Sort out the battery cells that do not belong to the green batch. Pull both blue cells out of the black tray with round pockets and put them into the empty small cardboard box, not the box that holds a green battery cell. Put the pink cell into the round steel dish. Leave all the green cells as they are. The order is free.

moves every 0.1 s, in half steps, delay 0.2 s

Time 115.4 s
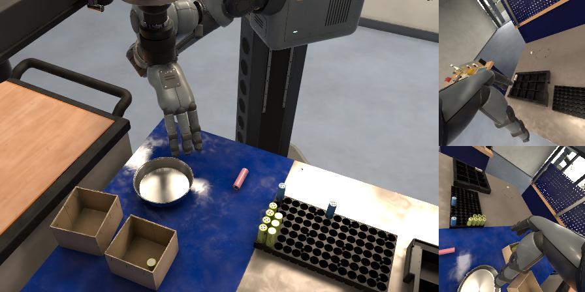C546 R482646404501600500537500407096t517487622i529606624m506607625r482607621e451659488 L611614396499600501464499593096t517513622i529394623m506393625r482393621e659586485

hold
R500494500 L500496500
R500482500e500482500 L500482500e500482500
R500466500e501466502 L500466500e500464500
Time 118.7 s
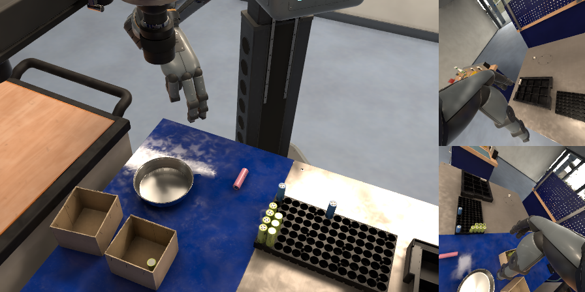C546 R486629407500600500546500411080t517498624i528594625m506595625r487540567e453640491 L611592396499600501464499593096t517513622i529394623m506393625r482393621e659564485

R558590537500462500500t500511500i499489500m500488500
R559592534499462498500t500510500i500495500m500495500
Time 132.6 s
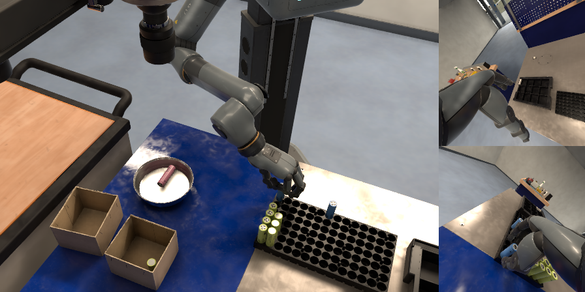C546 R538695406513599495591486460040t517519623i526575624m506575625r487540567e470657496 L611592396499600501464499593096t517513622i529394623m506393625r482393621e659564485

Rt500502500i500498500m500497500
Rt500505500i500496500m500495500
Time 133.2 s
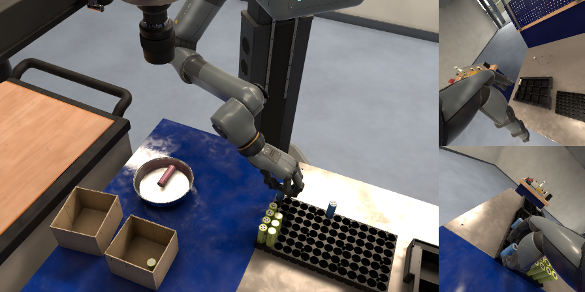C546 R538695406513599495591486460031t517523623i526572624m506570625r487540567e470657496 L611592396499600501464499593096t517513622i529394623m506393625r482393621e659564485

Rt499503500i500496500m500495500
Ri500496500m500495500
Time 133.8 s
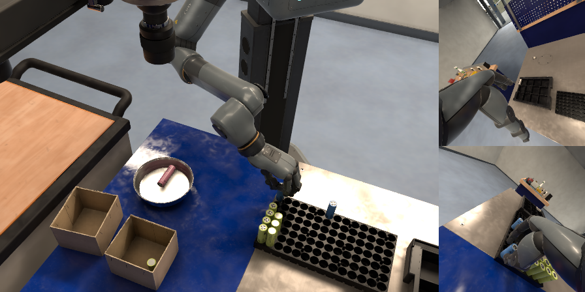C546 R538695406513599495591486460018t517528623i525564624m506560625r487540567e470657496 L611592396499600501464499593096t517513622i529394623m506393625r482393621e659564485

Rt500504500i500496500m500499499
Rt500499500i500495500m500500499
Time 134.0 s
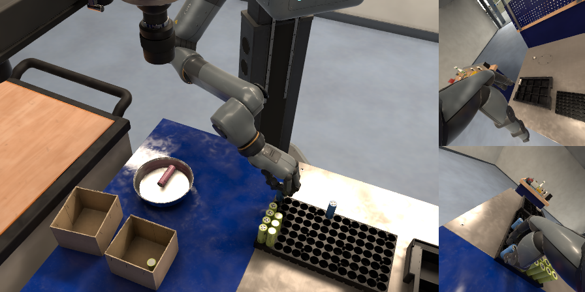C546 R538695406513599495591486460015t517529624i525562625m506559625r487540567e470657496 L611592396499600501464499593096t517513622i529394623m506393625r482393621e659564485

Ri499494500
hold
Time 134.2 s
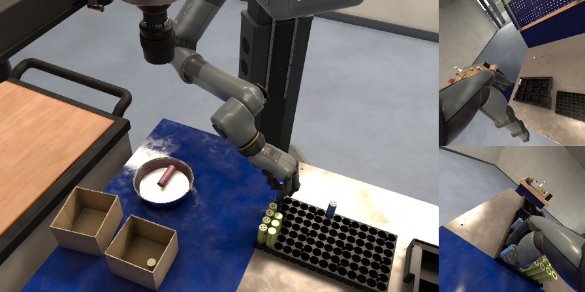C546 R538695406513599495591486460013t517529624i525559625m506559625r487540567e470657496 L611592396499600501464499593096t517513622i529394623m506393625r482393621e659564485

Rt500502500
Rt501511498i500496498m500496498r500500499
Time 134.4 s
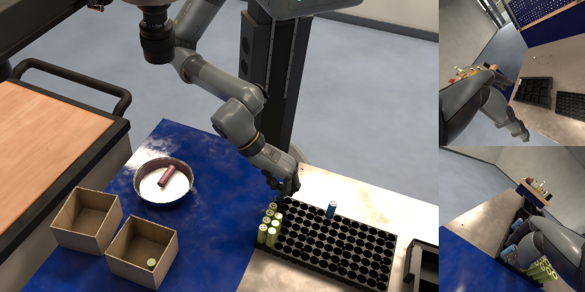C546 R538695406513599495591486460014t517528624i524557625m506559625r487540567e470657496 L611592396499600501464499593096t517513622i529394623m506393625r482393621e659564485

Rt502517496i499493497m500493497r500500497
Rt502519494i499491496m500491496
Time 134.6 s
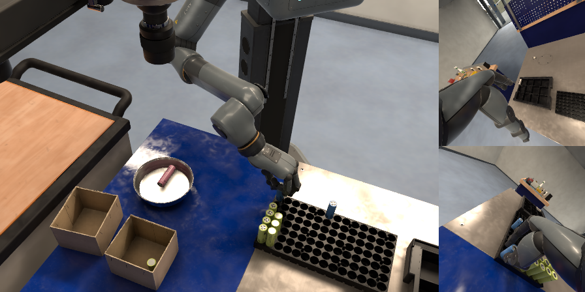C546 R538695406513599495591486460013t517528624i524556625m506559624r487540567e470657496 L612592396499600501464499593096t517513622i529394623m506393625r482393621e659564485

R500490500r500500497
R500478500i499490496m500490496r500500497
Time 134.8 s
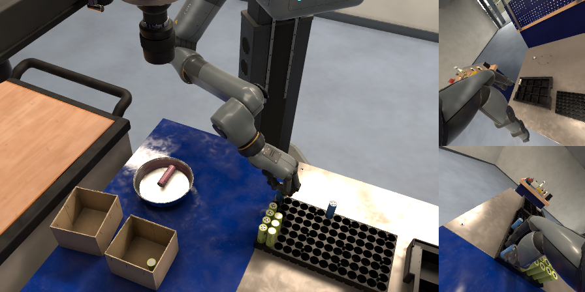C546 R538695406513599495591486460009t517531623i524556625m506558624r487540564e470657496 L611592396499600501464499593096t517513622i529394623m506393625r482393621e659564485

R499462498r500500497
R501450497r500500497
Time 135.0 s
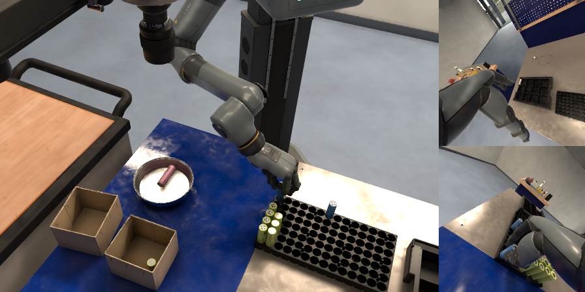C546 R538694406513599495591486460009t517532623i524556625m506558624r487540563e470656496 L611592396499600501464499593096t517513622i529394623m506393625r482393621e659564485

R501448497
R502454499t501518494r500501497
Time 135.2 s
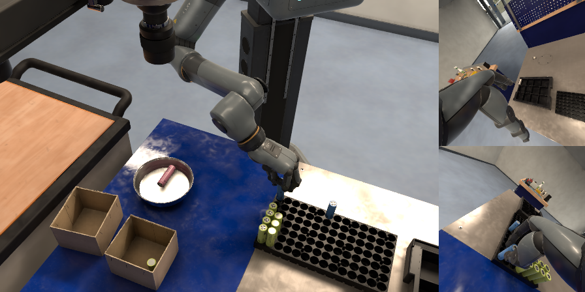C546 R538689406513599495591486460009t517531623i524556625m506558624r487540561e469656495 L611592396499600501464499593096t517513622i529394623m506393625r482393621e659564485

R500474500
R500492500
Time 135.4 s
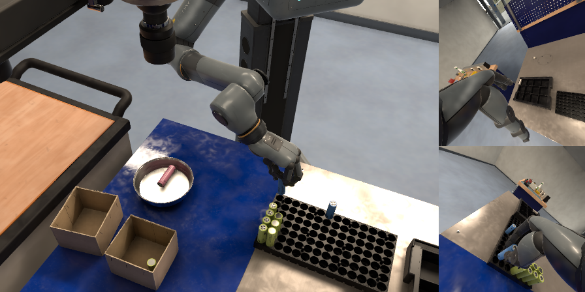C546 R538683406513599495591486460009t517531623i524556625m506558624r487541559e468655493 L611592396499600501464499593096t517513622i529394623m506393625r482393621e659564485

Rr500501498
hold
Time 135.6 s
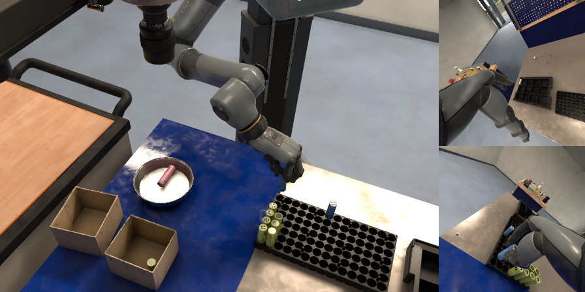C546 R538682406513599495591486460009t517531623i524555625m506558624r487541558e467655493 L611592396499600501464499593096t517513622i529394623m506393625r482393621e659564485

R500496500
R496476500500502500500
R486456498500504500500
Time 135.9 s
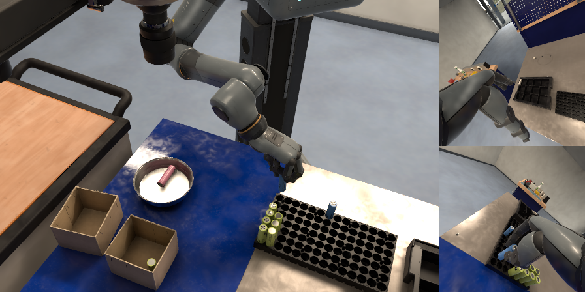C546 R538682406513599495591486460009t517531623i524555625m506558624r487542557e467655493 L611592396499600501464499593096t517513622i529394623m506393625r482393621e659564485

R460450490500510500500e489492501
R430454485501516502500e486490511
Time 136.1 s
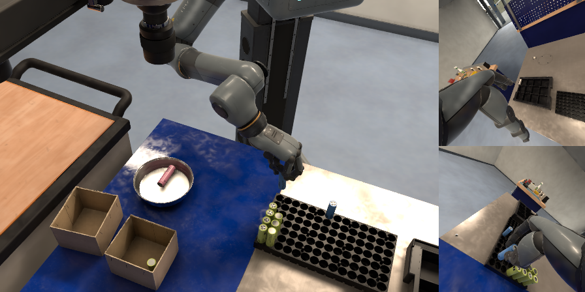C546 R537677406513599495590486459009t517531623i524555625m506558624r487542556e466654492 L612592396499600501464499593096t517513622i529394623m506393625r482393621e659564485

R411468485503520501500e481488525
R398482487503524501500r500501500e480488532
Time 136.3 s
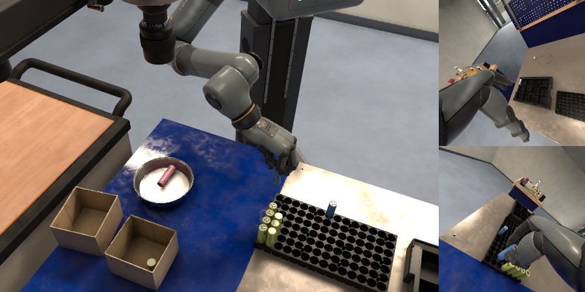C546 R530672404512599494588486454009t517531623i524555624m506558624r487542556e465653493 L612592396499600501464499593096t517513622i529394623m506393625r482393621e659564485

R393492485501526502500t502520493i499490496m500489495e483490533
R393496485501526502500t502519494i499491496m500490495e487490528
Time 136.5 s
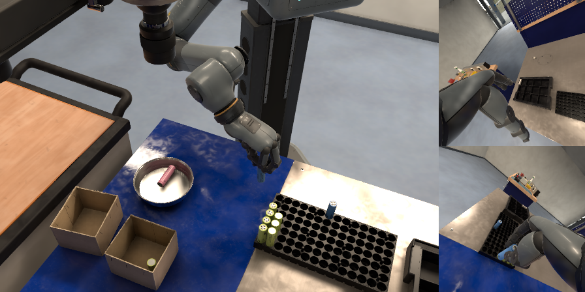C546 R519670403512599494583487446009t517531623i524555624m506558624r486542556e463651497 L611592396499600501464499593096t517513622i529394623m506393625r482393621e659564485

R397500485501524502500t502518495i499491497m500490496e490492525
R398504487501524502500t502519494e493492521
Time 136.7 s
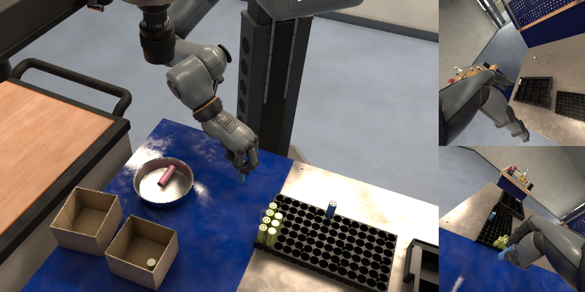C546 R507670401511599493578487438009t517531623i524555624m506558624r486543556e461651500 L611591396499600501464499593096t517513622i529394623m506393625r482393621e659564485

R395504484504526503500t502518494
R394502482504526503500t502519494i499490496m500489495
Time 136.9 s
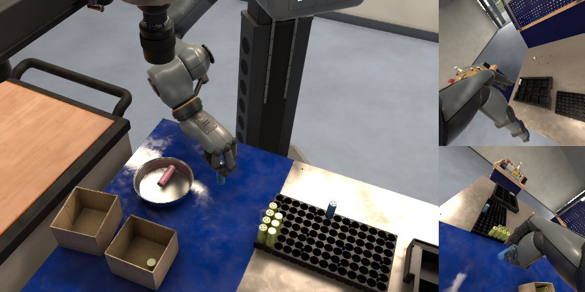C546 R496670400510599493572488431009t517532623i524555625m506558625r486543556e461650503 L611592396499600501464499593096t517513622i529394623m506393625r482393621e659564485

R396500481501524502500
R397498481501524502500t502518494i499491496m500490495
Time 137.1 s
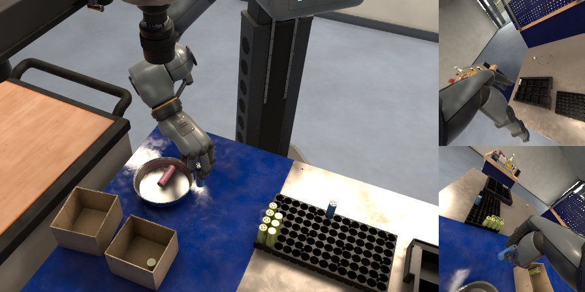C546 R484670398508599493565489425009t517531623i524555625m506558625r486543556e460649503 L611591396499600501464499593096t517513622i529394623m506393625r482393621e659564485

R396498481502526504500
R396500483502526504500t502519494
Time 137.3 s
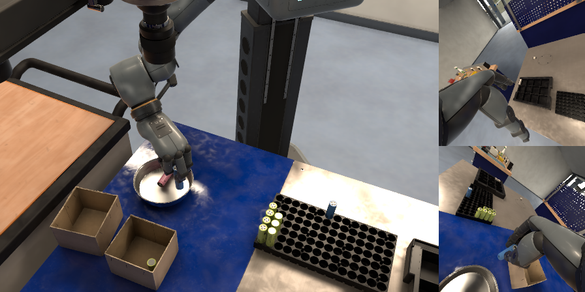C546 R476670396508599493560489421009t517531624i524555625m506558625r486543556e459648503 L611592396499600501464499593096t517513622i529394623m506393625r482393621e659564485

R396504483501526502500m500490495
R395502484501526502500t502522492i499490496m500489494
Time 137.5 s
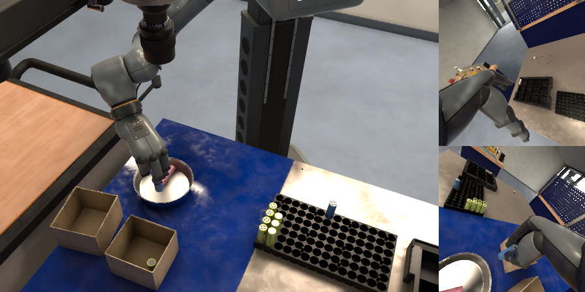C546 R462670394506600493550491414009t517531623i524555624m506558624r486543556e457646502 L611592396499600501464499593096t517513622i529394623m506393625r482393621e659564485

R394502482501524502500t503524491i499489496m500487494
R396502481501524502500t503525490i499488495m500487493
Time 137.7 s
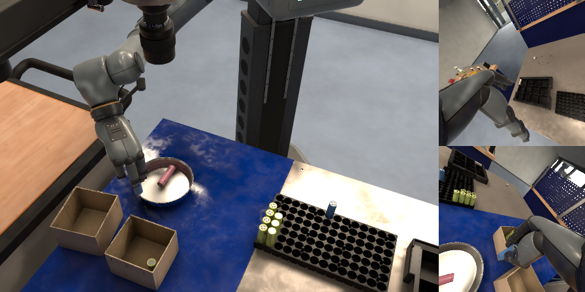C546 R450671392505600493541492409009t517531623i524555624m506558624r486543556e456645501 L611592396499600501464499593096t517513622i529394623m506393625r482393621e659564485

R400502482502524504500
R411500485500524504500
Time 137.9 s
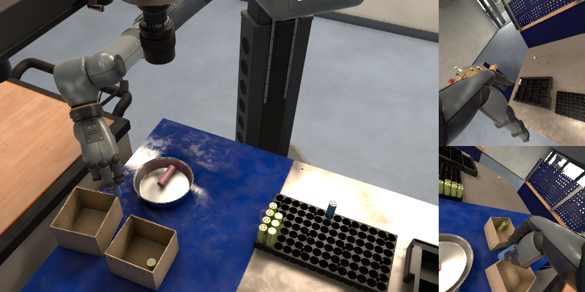C546 R442671391505600493536492407008t517532623i524555625m506558624r486543556e456644499 L611592396499600501464499593096t517513622i529394623m506393625r482393621e659564485

R430498489499518503500
R453498494501512502500
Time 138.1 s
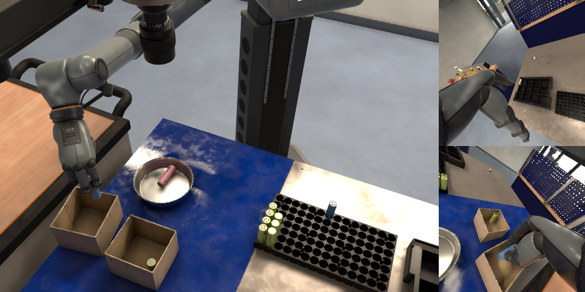C546 R429671389503600493525493403008t517532623i524555624m506558624r486543556e454642495 L611592396499600501464499593096t517513622i529394623m506393625r482393621e659564485

R477498498501506502500
Rt502522492i499490496m500488494
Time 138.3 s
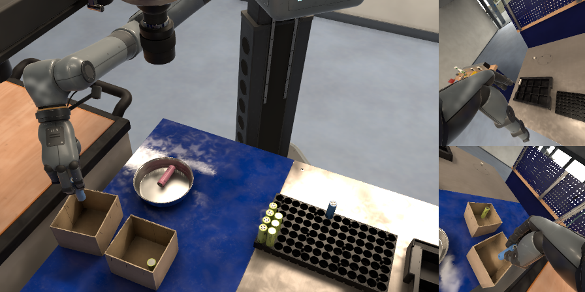C546 R423671388503600493521493402008t517532623i524555624m506558624r486543556e453640493 L611592396499600501464499593096t517513622i529394623m506393625r482393621e659564485

Rt501517494i499492497m500490495
hold
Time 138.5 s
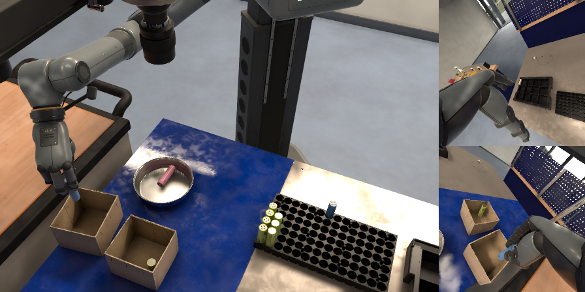C546 R422671388502600493520493402008t517532623i524555624m506558624r486543556e453640493 L611592396499600501464499593096t517513622i529394623m506393625r482393621e659564485

R500502500
R502514499
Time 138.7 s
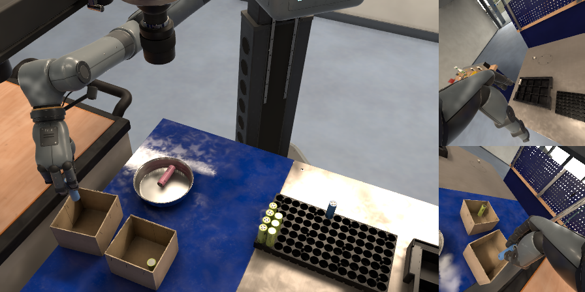C546 R423671388502600493520493402009t517532623i524555624m506558624r486543556e453640493 L611592396499600501464499593096t517513622i529394623m506393625r482393621e659564485

R503530496
R503554496
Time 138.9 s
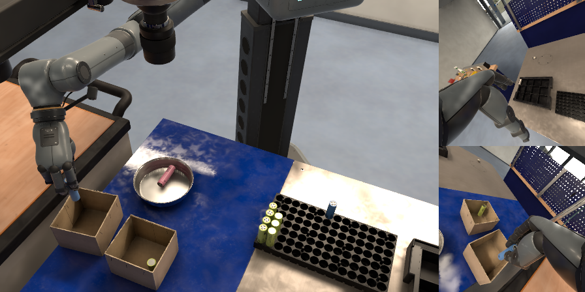C546 R423672388502600494520493402009t517531623i524555624m506558624r486543556e453641493 L611592396499600501464499593096t517513622i529394623m506393625r482393621e659564485

R504570494
R505576496
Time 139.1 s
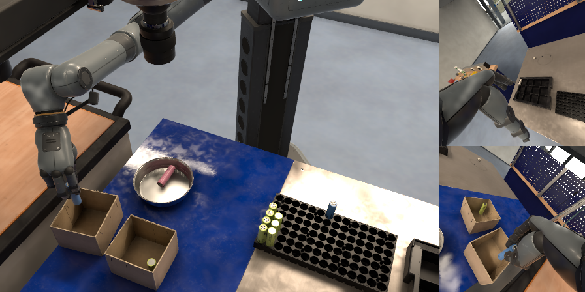C546 R423678387502600494520493402009t517531623i524555624m506558624r486543556e454642493 L611591396499600501464499593096t517513622i529394623m506393625r482393621e659564485

R503570496t502519494m500489495
R500556500t502522493i499491496m500488494
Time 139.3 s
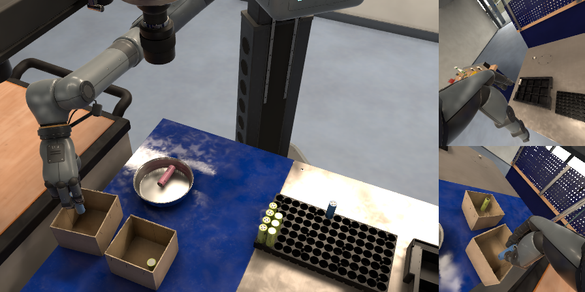C546 R423684387502600494520493402009t517531623i524555624m506558624r486543556e455643492 L611592396499600501464499593096t517513622i529394623m506393625r482393621e659564485

R501536502t502519494i499492497m500489495
R499518503t502518494i499493497m500490495
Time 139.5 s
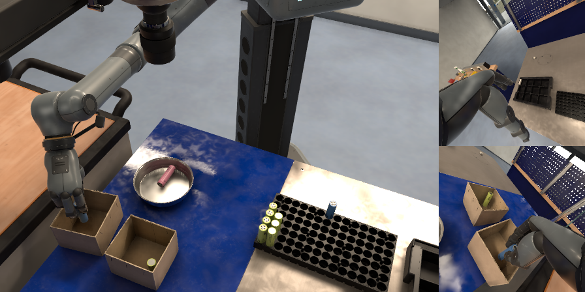C546 R423691387502600494520493402009t517531623i524555624m506558624r486543556e457645491 L611592396499600501464499593096t517513622i529394623m506393625r482393621e659564485

hold
hold
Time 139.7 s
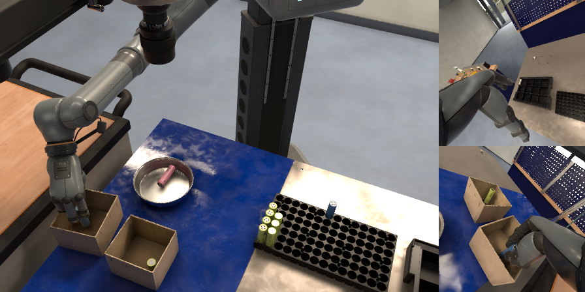C546 R423695387502600494520493402008t517531623i524555624m506558624r486543556e458646491 L611592396499600501464499593096t517513622i529394623m506393625r482393621e659564485

hold
Rt501509498i500496499m500495498
Rt499500500i500499500m500499500
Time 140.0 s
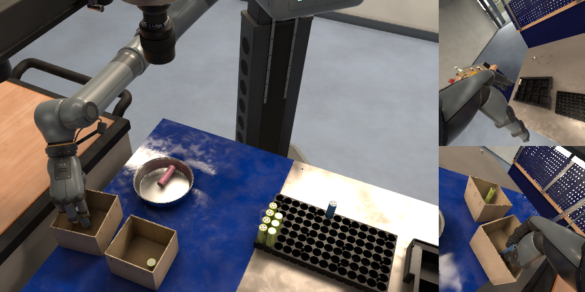C546 R423695387502600493520493402009t517532623i524555624m506558624r486543556e458646491 L611592396499600501464499593096t517513622i529394623m506393625r482393621e659564485

Rt500499500i500501500m500501500
Rt500499500i500502500m500502500
Rt500499500i500503500m500502500
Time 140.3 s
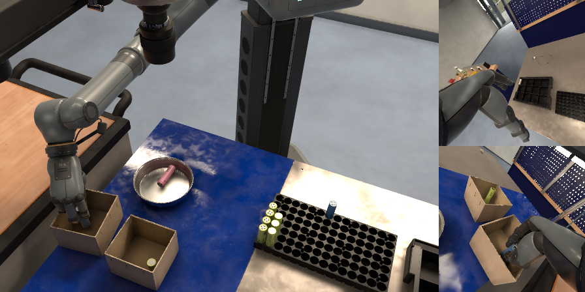C546 R423695387502600493520493402011t516530624i524556625m506558625r486543556e458646491 L611592396499600501464499593096t517513622i529394623m506393625r482393621e659564485

Rt500498500i500503500m500503500
Rt500494500i501509500m500507500r500499504
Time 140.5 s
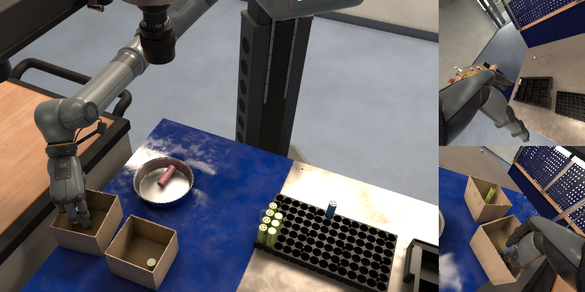C546 R423695387502600493520493402013t516529624i524557625m506560625r486543556e458646491 L611592396499600501464499593096t517513622i529394623m506393625r482393621e659564485

Rt500496500r500499505
Rt500499500r500499505
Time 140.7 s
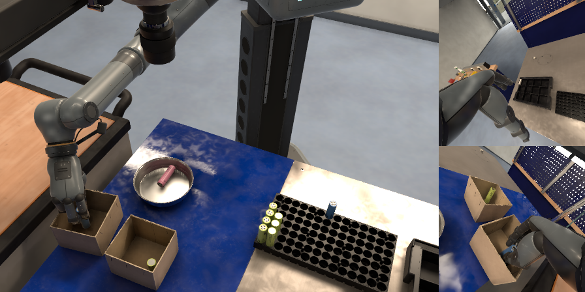C546 R423695387502600493520493402015t516528624i525559625m506561625r486543556e458646491 L611592396499600501464499593096t517513622i529394623m506393625r482393621e659564485

Rr500499505
R500490500i500501500r500499505
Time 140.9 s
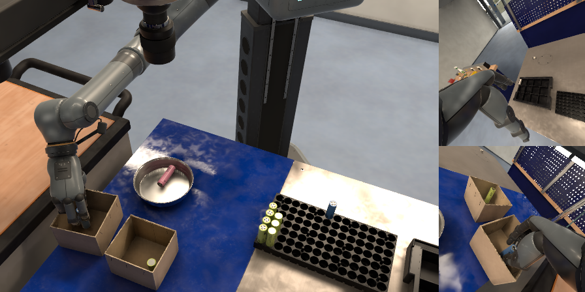C546 R423695387502600493520493402025t516525624i525565625m506567625r487542560e458646491 L611592396499600501464499593096t517513622i529394623m506393625r482393621e659564485

R502472499t500501500r500499504
R504446500
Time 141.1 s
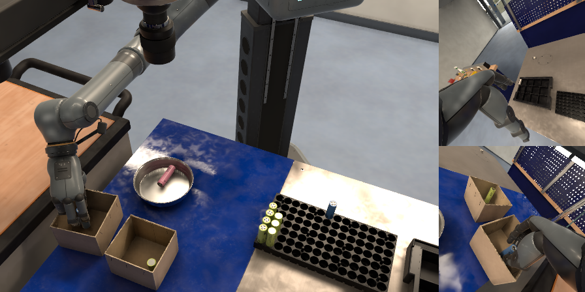C546 R423695387502600493520493402025t516525624i525566625m506567625r487541562e458646491 L611592396499600501464499593096t517513622i529394623m506393625r482393621e659564485

R504418500
R524414499
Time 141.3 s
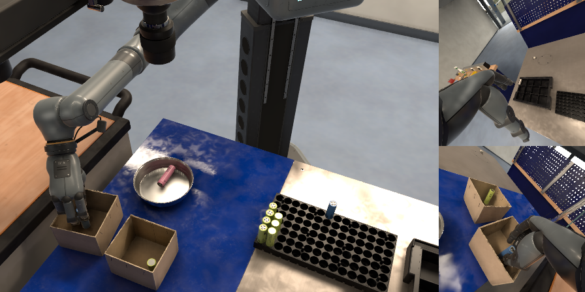C546 R424691387502600493520493402025t517526624i525567625m506567625r487541566e457645492 L611592396499600501464499593096t517513622i529394623m506393625r482393621e659564485

R558434501499498498500
R588462504
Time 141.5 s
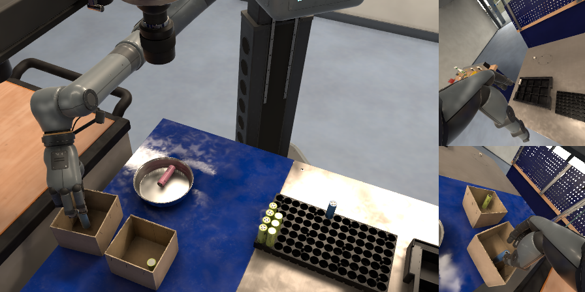C546 R424681386502600493520493402025t517526624i525567625m506567625r487540566e455643493 L611592396499600501464499593096t517513622i529394623m506393625r482393621e659564485

R604484508500498500500
R609498510498498501500
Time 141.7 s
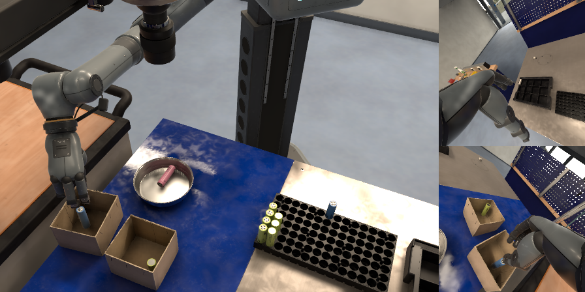C546 R432675387502600493520492402025t517526624i525567625m506567625r487540566e456645496 L611591396499600501464499593096t517513622i529394623m506393625r482393621e659564485

R610506511497496499500
R608508512
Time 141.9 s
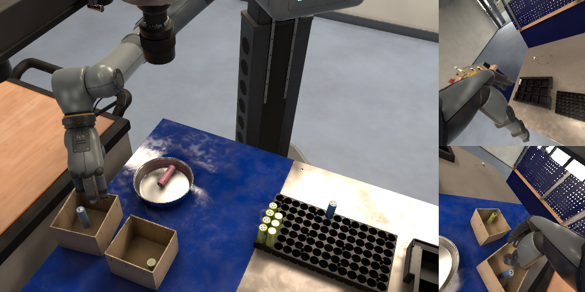C546 R444674388502600493521492403025t517526624i525567625m506567625r487540566e458647499 L611592396499600501464499593096t517513622i529394623m506393625r482393621e659564485

R606508509499498498500
R610506507499498498500e533528509
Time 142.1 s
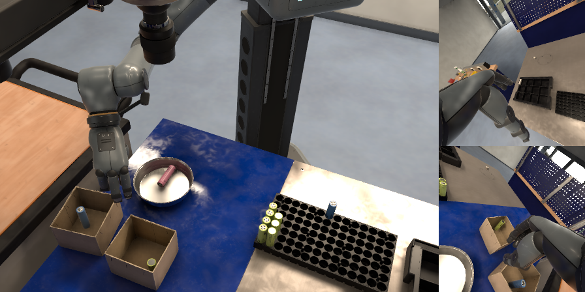C546 R455675389502600492522491403025t517526624i525567625m506567625r487540566e461650502 L611592396499600501464499593096t517513622i529394623m506393625r482393621e659564485

R612502506499496498500
R614500507
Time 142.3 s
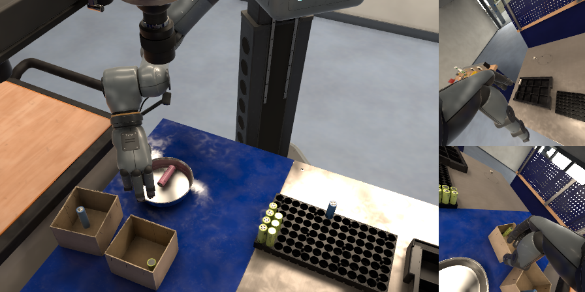C546 R467676390502600491522491403025t517526624i525567625m506567625r487540566e465653503 L611591396499600501464499593096t517513622i529394623m506393625r482393621e659564485

R612502506499498498500
R611504504497496499500
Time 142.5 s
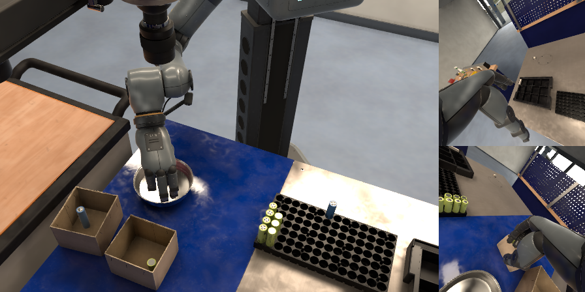C546 R479676390503600491524490403025t517526624i525567625m506567625r487540566e468656503 L611592396499600501464499593096t517513622i529394623m506393625r482393621e659564485

R608506503
R604506503
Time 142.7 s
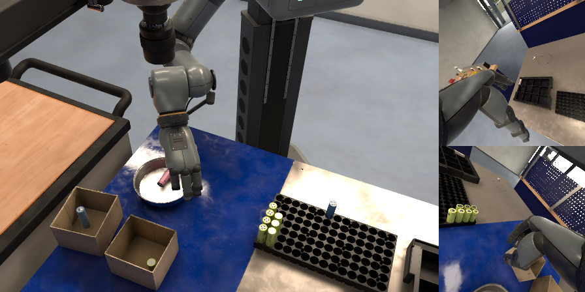C546 R491676391503599490524490403025t517526624i525567625m506567625r487540566e471658502 L611592396499600501464499593096t517513622i529394623m506393625r482393621e659564485

R604506503499498498500
R607508506499496498500
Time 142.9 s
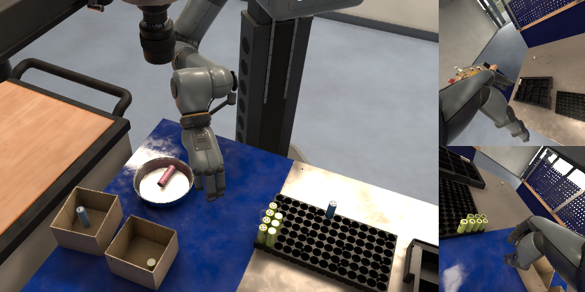C546 R503677391503599490525489404025t517526624i525567625m506567625r487540566e475660501 L611591396499600501464499593096t517513622i529394623m506393625r482393621e659564485

R611506509497496499500
R611504509
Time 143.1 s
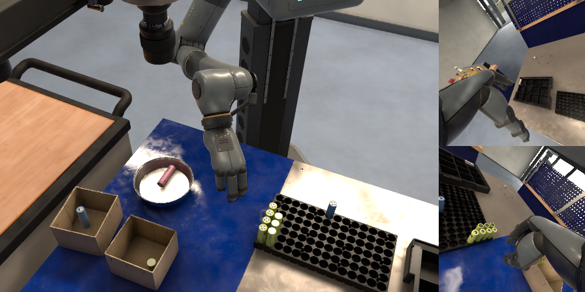C546 R514678391504599489526489404025t517526624i525567625m506567625r487540566e479662499 L611592396499600501464499593096t517513622i529394623m506393625r482393621e659564485

R609502510
R604502508500496500500
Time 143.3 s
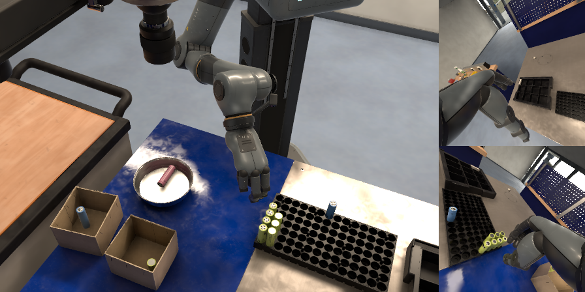C546 R523678392504599489527488404025t517526624i525567625m506567625r487540566e481663498 L611592396499600501464499593096t517513622i529394623m506393625r482393621e659564485

R605500505497496499500
R606502502
